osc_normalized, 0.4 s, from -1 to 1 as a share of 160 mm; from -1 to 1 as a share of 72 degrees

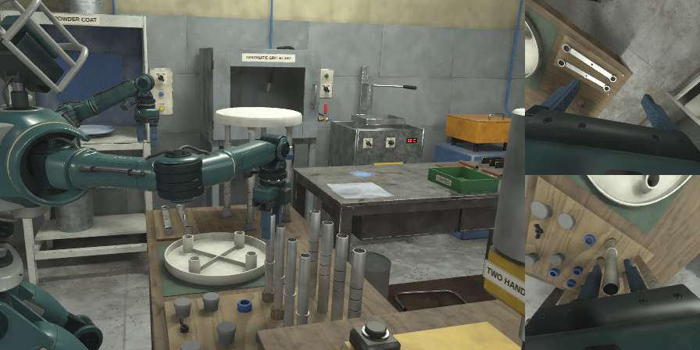R 491 -411 187, 0 0 -100, 92 40 0, 41. L 485 332 293, 0 0 -100, 0 100 0, 110. Base. Camera -176 -1268 607, 58 78 -25, 81 -59 2

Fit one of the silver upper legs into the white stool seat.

[-0.016, 0.000, 0.000, 0.000, 0.000, 0.000, 0.99, 0.000, 0.000, 0.000, 0.000, 0.000, 0.000, -1.00, 0.000, 0.000, 0.000]
